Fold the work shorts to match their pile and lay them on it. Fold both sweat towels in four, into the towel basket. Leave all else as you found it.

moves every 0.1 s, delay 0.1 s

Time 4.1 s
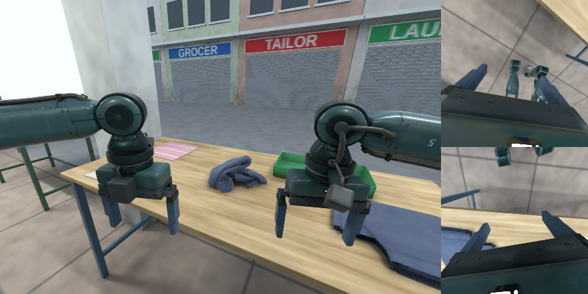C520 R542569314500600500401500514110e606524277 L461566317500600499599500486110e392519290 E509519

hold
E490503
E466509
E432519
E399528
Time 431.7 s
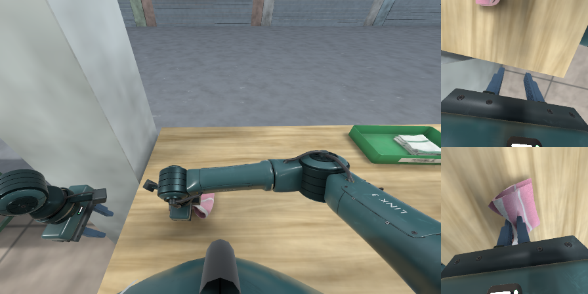C542 R475629323501595530502470595011e549570306 L421619301515597517499517402042e364543240 E500542

hold
hold
R500499501
R501494504501500500500
R501487507502500500500
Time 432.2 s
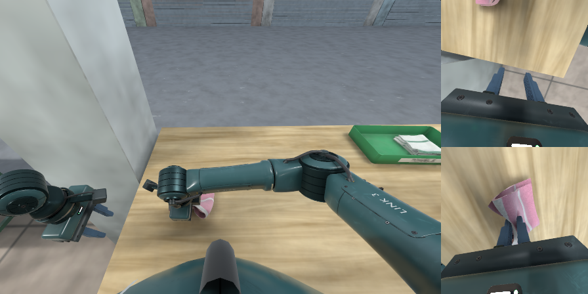C542 R475629323501595531502469595011e549570306 L421619301515597517499517402042e364543240 E500542

R502478510503500500500
R503472513503500500500
R505470514504500500500
R507471513504500500500
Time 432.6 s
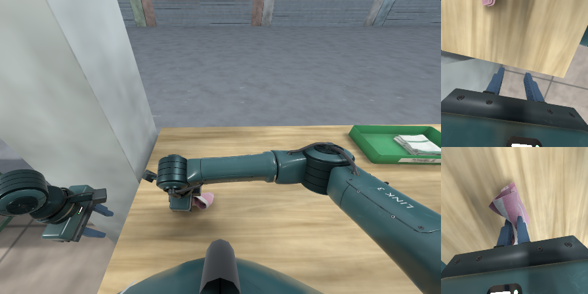C542 R476621327501594534502466594011e550565307 L421619301515597517499517402042e364543240 E500542

R510472511504500500500
R515474509504500500500
R521476507504500499500
R524478505503500499500
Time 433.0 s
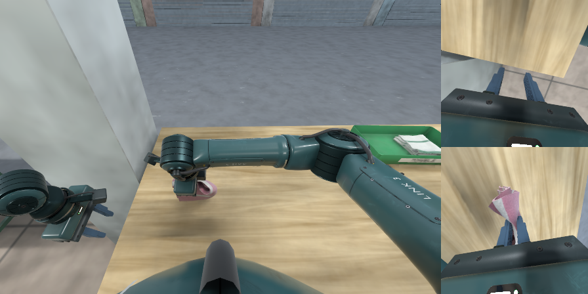C542 R480609332500592539502461592011e555559310 L421619301515597517499517402042e364543240 E500542

R526480504503501500500
R527482503503501500500
R529484502503500500500
R530489502e530499495
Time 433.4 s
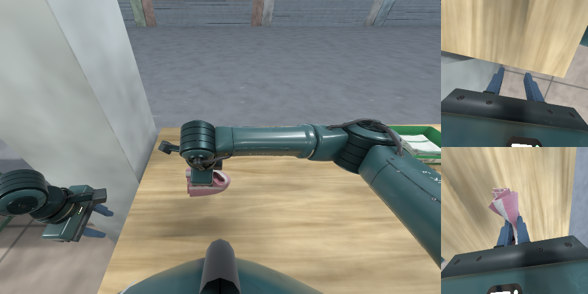C542 R491600333501590543502457590011e565554310 L421619301515597517499517402042e364543240 E500542

R532494502501500499500e532501493
R533497501e532499492
R533498500501500500500e534498490
R533498500502500500500e534499488
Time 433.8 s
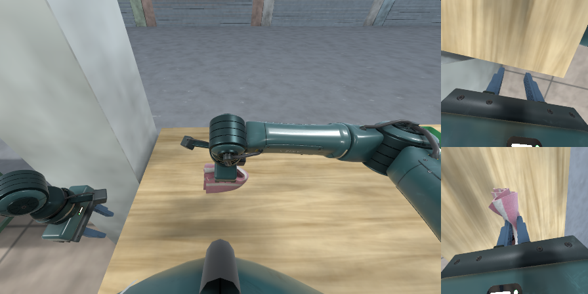C542 R504597334501590544501456590011e578554307 L421619301515597517499517402042e364543240 E500542

R534498501e532496487
R534499501
R534498501
R533498500501500500500
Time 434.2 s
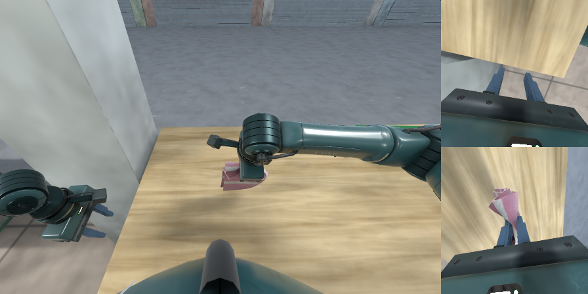C542 R519596334501589546501454589011e592552302 L421619301515597517499517402042e364543240 E500542

R533498500
R532498500501501500500
R527499501
R520499500501500500500
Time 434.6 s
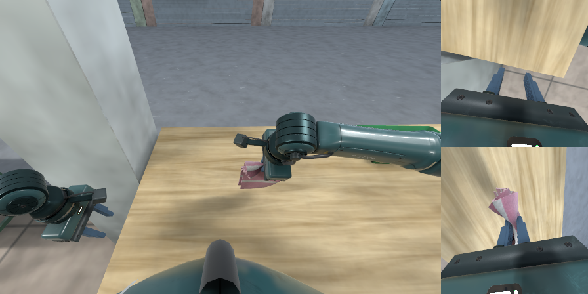C542 R533595334501589546502454589011e605551293 L421619301515597517499517402042e364543240 E500542

R510499500
hold
hold
hold
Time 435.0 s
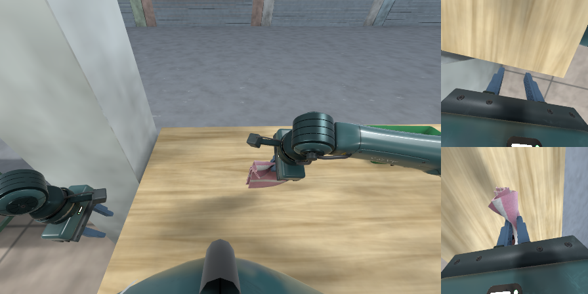C542 R538595334501588547502453588011e610550289 L421619301515597517499517402042e364543240 E500542

hold
B500498500
B500495500
B500492500
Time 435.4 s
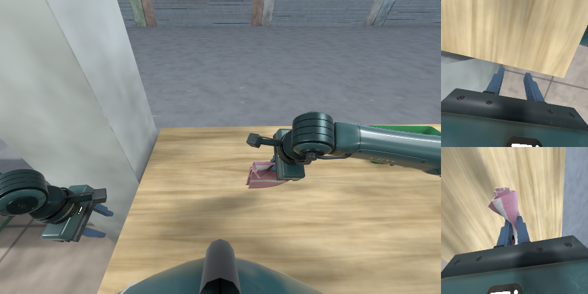C542 R538595334501588547502453588011e610550289 L421619301515597517499517402042e364543240 E500542

B500490500
B501488500
B501485500
B501483500
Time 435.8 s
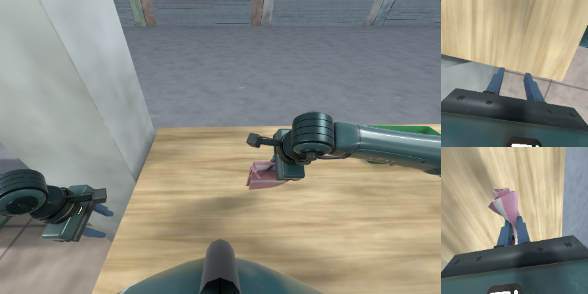C542 R538595334501588547502453588011e610550290 L421619301515597517499517402042e364543240 E500542

B500480500
R501500500 B500478500
B501476500
B501474500
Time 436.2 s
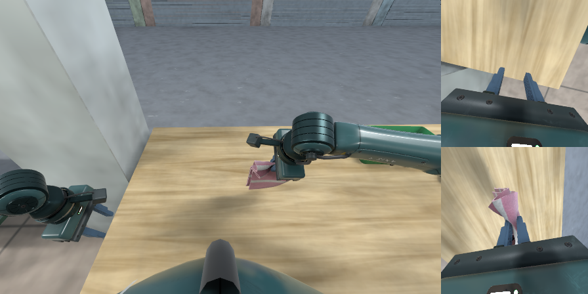C542 R538595334501588547502453588011e610550289 L421619301515597517499517402042e364543240 E500542

B501472500
B501470500
B501468500
B501466500
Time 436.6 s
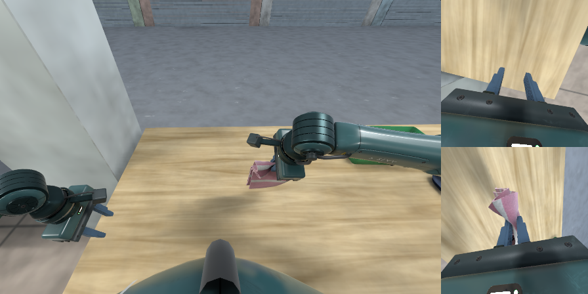C542 R538595334501588547502453588011e610550289 L421619301515597517499517402042e364543240 E500542

B501464500
R500500500 B501464500
B501463500
B501461500
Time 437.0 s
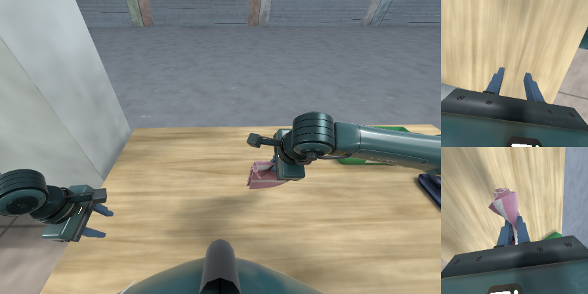C542 R538595334501588547502453588011e609550289 L421619301514597517499517402042e364543240 E500542

B501461500
B501460500
B501459500
B501459500
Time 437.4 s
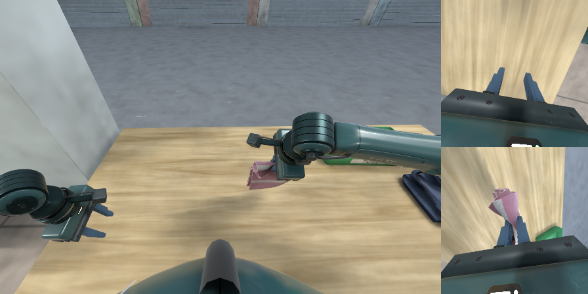C542 R538595334501588547502453588011e610550289 L421619301515597517499517402042e364543240 E500542

B502459500
B502459499
B501459499
B501459500
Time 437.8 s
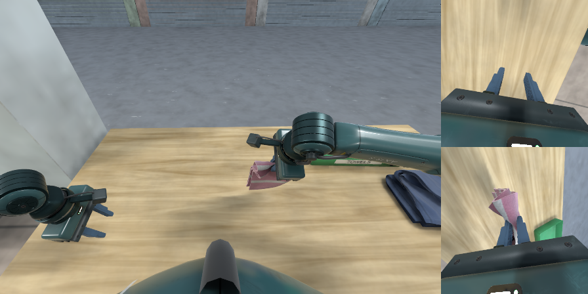C542 R538595334501588547502453588011e610550289 L421619301515597517499517402042e364543240 E500542

B501460500
B501460500
B501460500
B501461500
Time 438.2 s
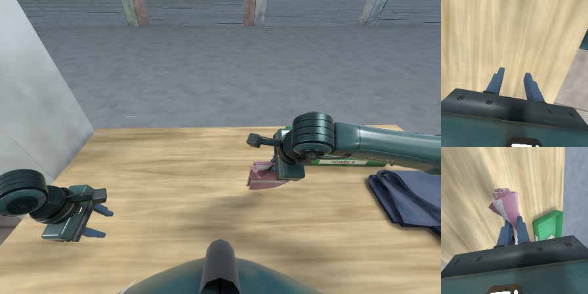C542 R538595334501588547502453588011e610550289 L421619301515597517499517402042e364543240 E500542

B501463500
B501464500
B502466500
B501467500
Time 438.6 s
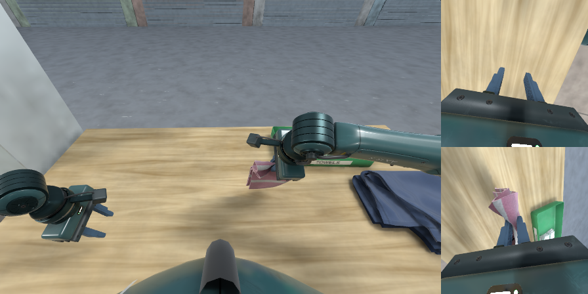C542 R538595334501588547502453588011e610550289 L421619301515597517499517402042e364543240 E500542

B501469500
B501471500
B501473500
B501474500
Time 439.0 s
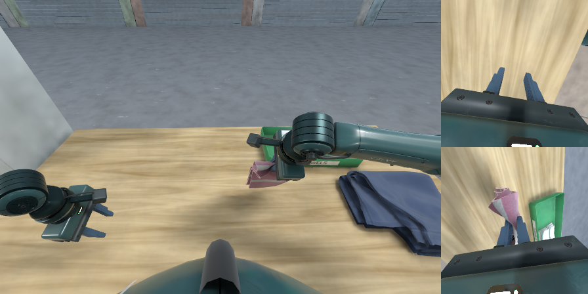C542 R538595334501588547502453588011e609550290 L421619301514597517499517402042e364543240 E500542

B501476500
B501479500
B500481500
B500483500
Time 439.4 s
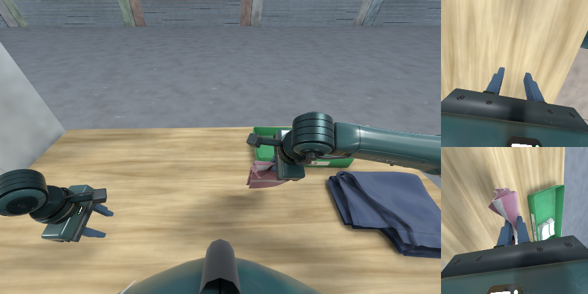C542 R538595334501588547502453588011e609550289 L421619301514597517499517402042e364543240 E500542

B500486500
B501489500
B501491500
B500493500
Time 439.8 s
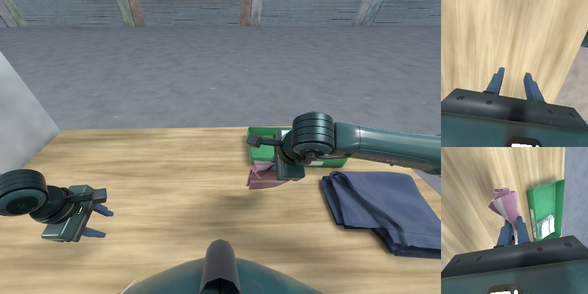C542 R538595334501588547502453588011e609550289 L421619301514597517499517402042e364543240 E500542

hold
hold
hold
hold
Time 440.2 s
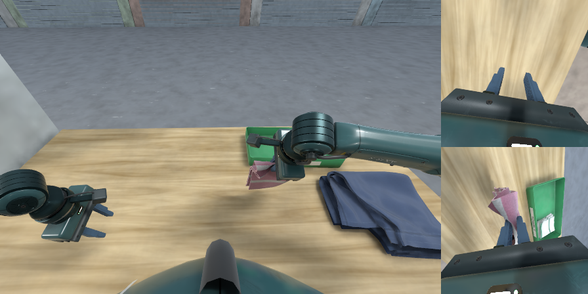C542 R538595334501588547502453588011e609550290 L421619301514597517499517402042e364543240 E500542

hold
hold
hold
hold
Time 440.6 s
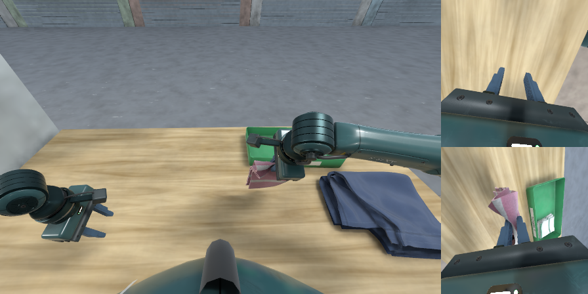C542 R538595334501588547502453588011e610550289 L421619301515597517499517402042e364543240 E500542

hold
hold
hold
hold
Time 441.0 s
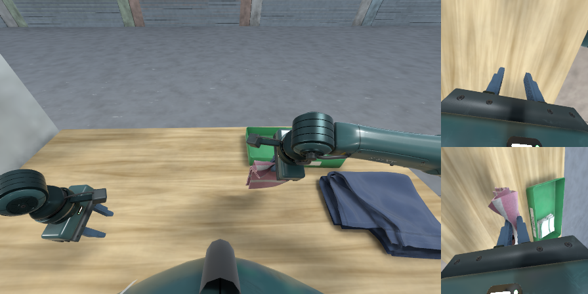C542 R538595334501588547502453588011e610550289 L421619301515597517499517402042e364543240 E500542

R502500506501500500500
R504499514502500500500
R507499522502500500500
R508498527503500500500
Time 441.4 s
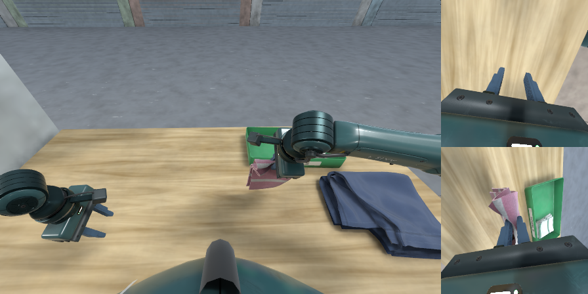C542 R539595337501588548502452588011e610550289 L421619301515597517499517402042e364543240 E500542

R509498530504500500500
R509498531504500500500
R509498531503500500500
R509498531503500500500
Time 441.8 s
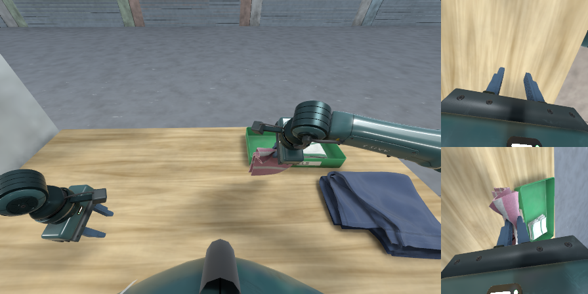C542 R543594349501586551502449586011e610550289 L421619301515597517499517402042e364543240 E500542

R508498531504500500500
R509499531504500500500
R509499530504500500500
R509500530504500500500
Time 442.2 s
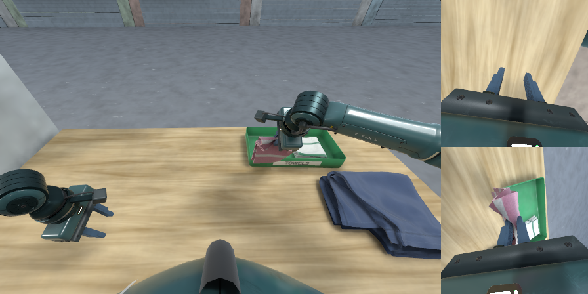C542 R546594362501584554502446584011e608550291 L421619301515597517499517402042e364543240 E500542

R508500530503500500500
R507501531503500500500
R507501531504500500500
R507501531504500500500
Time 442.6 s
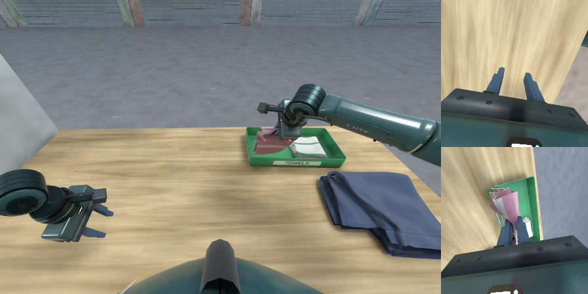C542 R550594375501582557502443582011e605551293 L421619301515597517499517402042e364543240 E500542

R508501531504500500500
R507501531504500500500
R508501531504500500500
R507501531504500500500
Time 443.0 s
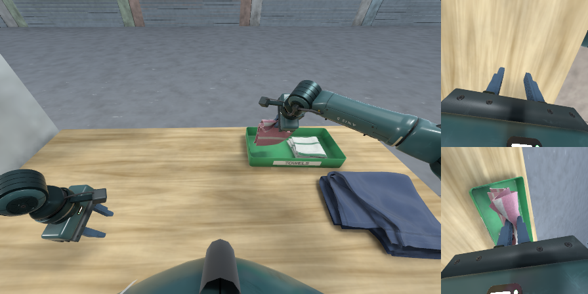C542 R553595388501579561501439579011e600552297 L421619301515597517499517402042e364543240 E500542

R507502531504500500500
R506502531504500500500
R506504531504501500500
R504507530505501500500
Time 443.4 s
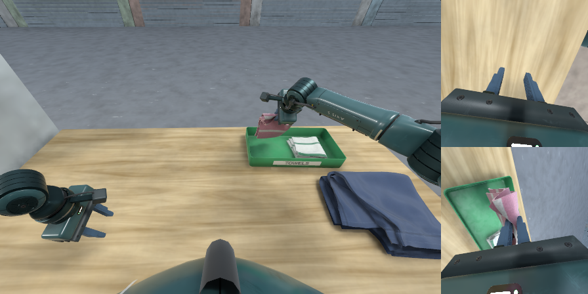C542 R556596401501577564501436577011e594553301 L421619301515597517499517402042e364543240 E500542

R502511529505500500500
R501513528506500500500
R500515526506500500500
R500517523505500500500
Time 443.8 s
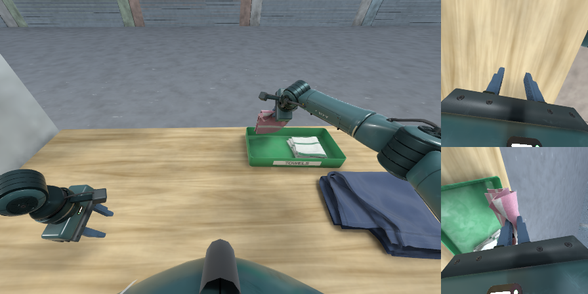C542 R558601413502573569502431573011e583555305 L421619301514597517499517402042e364543240 E500542

R499521519504500500500
R499523514503500500500
R500522509
R500516505502500500500
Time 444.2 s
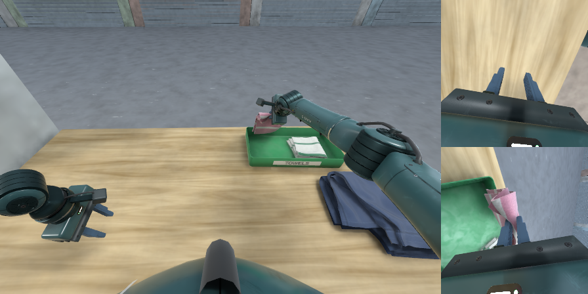C542 R558609421502569572501428569011e570558308 L421619301514597517499517402042e364543240 E500542

R500509502
R500503501
hold
hold
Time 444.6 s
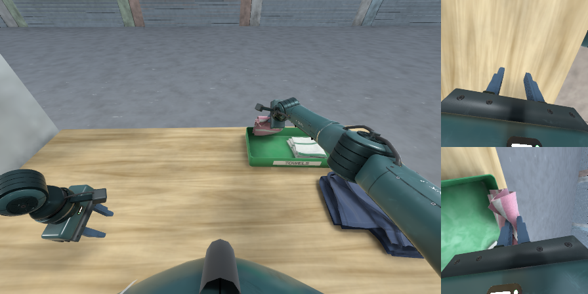C542 R558614422502568573501427568011e564560309 L421619301515597517499517402042e364543240 E500542

hold
hold
hold
hold
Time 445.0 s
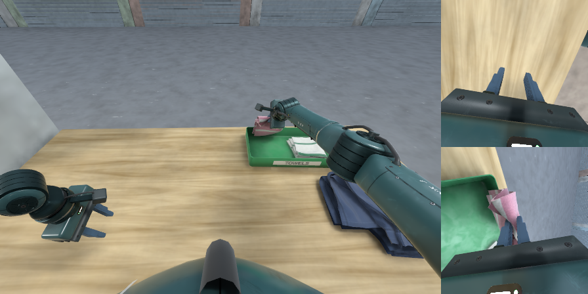C542 R558614422502568573501427568011e564560309 L421619301515597517499517402042e364543240 E500542

hold
R500502497499500500500
R500504493498500500500
R500508489496500500500
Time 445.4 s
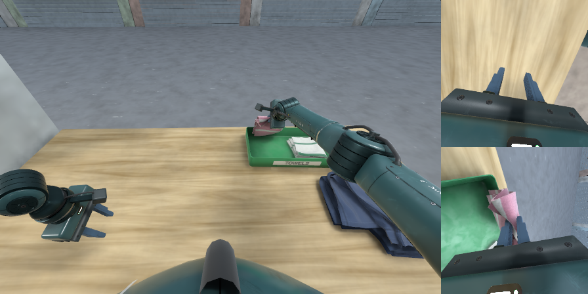C542 R558614422502569573501427569011e565560309 L421619301515597517499517402042e364543240 E500542

R499510485495500501500
R499511484495500501500
R500511484494500500500
R499511485494500500500
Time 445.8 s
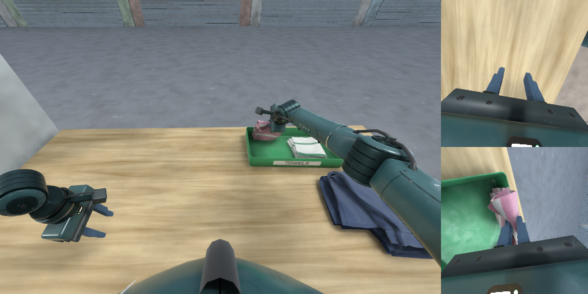C542 R558618416501573568502432573011e573562307 L421619301515597517499517402042e364543240 E500542

R499511485494500500500
R500512485493500500500
R500512485493500500500
R499512485493500501500
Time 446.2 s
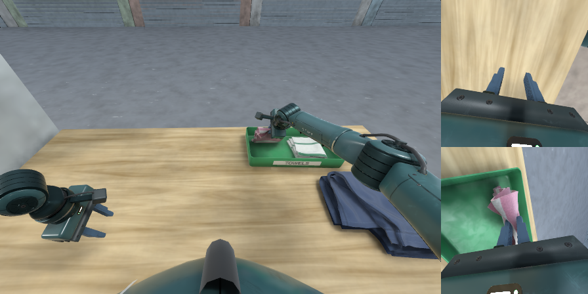C542 R558622410502579562502438579011e577563306 L421619301515597517499517402042e364543240 E500542

R499512485493500501500
R500512486494500500500
R500514487493500500500
R499514487493500500500
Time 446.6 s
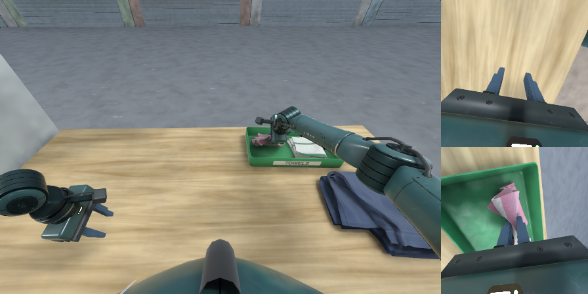C542 R557627404501584555502445584011e579564304 L421619301515597517499517402042e364543240 E500542

R499513487493500500500
R500514487493500500500
R500514488494500500500
R500515489494500500500
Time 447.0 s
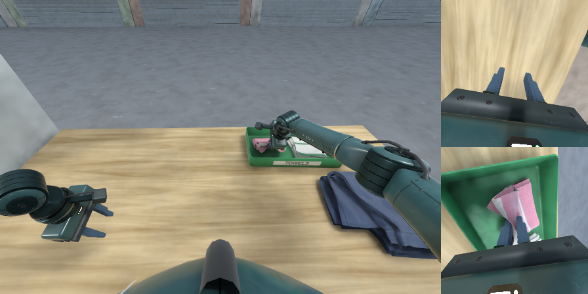C542 R557633398501589546502454589011e579566304 L421619301515597517499517402042e364543240 E500542

R500515489494500500500
R499512491495500500500
R499508494496501500500
R500504497
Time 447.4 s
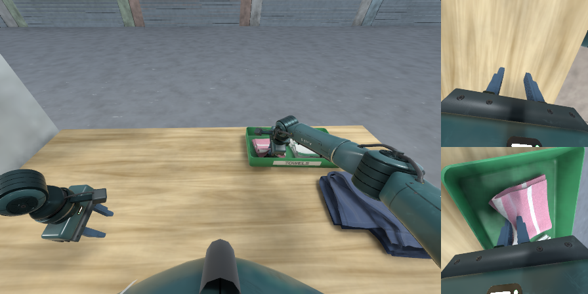C542 R557639394501592539502461592010e578568304 L421619301515597517499517402042e364543240 E500542

R500502499
hold
hold
R500502500497499500500
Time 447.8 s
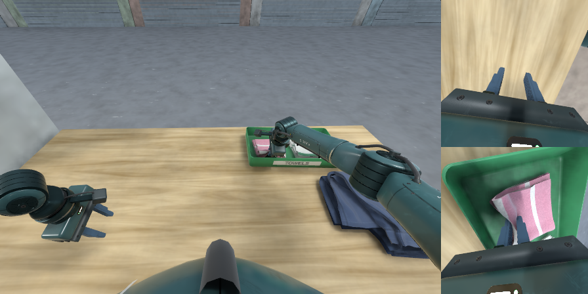C542 R557640393501593538503462593010e577568304 L421619301515597517499517402042e364543240 E500542

R501504499496499500507
R501503500
R500502500499500500510
R500502500
